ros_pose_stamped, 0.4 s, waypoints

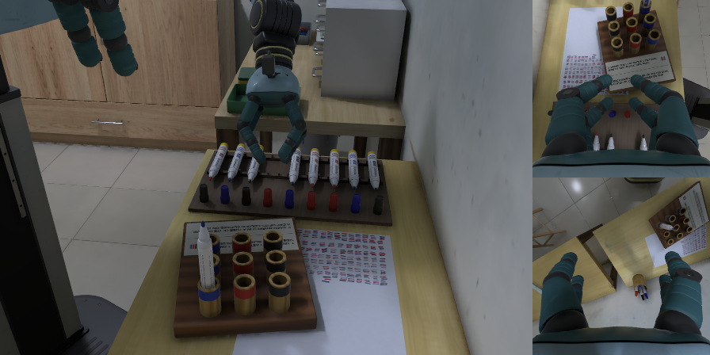R 536 -220 1138, 0 0 -100, 0 100 0, 112, tips 19 -66 131, 19 66 131, -19 66 131, -19 -66 131. L 461 188 884, 33 -55 -77, -89 -45 -6, 23, tips 18 20 131, 19 -19 131, -19 -19 131, -19 19 131. Base. Camera 822 -383 1241, -47 72 -51, 84 55 0
right_pose: {position: {x: 0.5355, y: -0.2205, z: 1.1379}, orientation: {x: 0.000, y: -1.000, z: 0.000, w: 0.001}}
right_gripper: {position: 0.1117}
right_thumb: {thumb_x: 0.0186, thumb_y: -0.0659, thumb_z: 0.1312}
right_index: {index_x: 0.0186, index_y: 0.0657, index_z: 0.1312}
right_middle: {middle_x: -0.0186, middle_y: 0.0657, middle_z: 0.1312}
right_ring: {ring_x: -0.0186, ring_y: -0.0657, ring_z: 0.1312}
left_pose: {position: {x: 0.4611, y: 0.1879, z: 0.8841}, orientation: {x: 0.797, y: -0.500, z: 0.302, w: 0.153}}
left_gripper: {position: 0.0227}
left_thumb: {thumb_x: 0.0184, thumb_y: 0.0196, thumb_z: 0.1313}
left_index: {index_x: 0.0186, index_y: -0.0193, index_z: 0.1308}
left_middle: {middle_x: -0.0186, middle_y: -0.0195, middle_z: 0.1313}
left_ring: {ring_x: -0.0186, ring_y: 0.0193, ring_z: 0.1310}
base: {forward: 0.0000, left: 0.0000, turn_left: 0.000}

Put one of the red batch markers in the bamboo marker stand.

right_pose: {position: {x: 0.5356, y: -0.2200, z: 1.1377}, orientation: {x: 0.000, y: -1.000, z: 0.000, w: 0.000}}
left_pose: {position: {x: 0.4612, y: 0.3187, z: 0.8487}, orientation: {x: 0.844, y: -0.533, z: 0.052, w: 0.026}}
left_gripper: {position: 0.0225}
left_thumb: {thumb_x: 0.0184, thumb_y: 0.0190, thumb_z: 0.1313}
left_index: {index_x: 0.0186, index_y: -0.0194, index_z: 0.1308}
left_middle: {middle_x: -0.0186, middle_y: -0.0196, middle_z: 0.1312}
left_ring: {ring_x: -0.0186, ring_y: 0.0188, ring_z: 0.1309}
base: {forward: 0.0000, left: -0.0001, turn_left: 0.000}
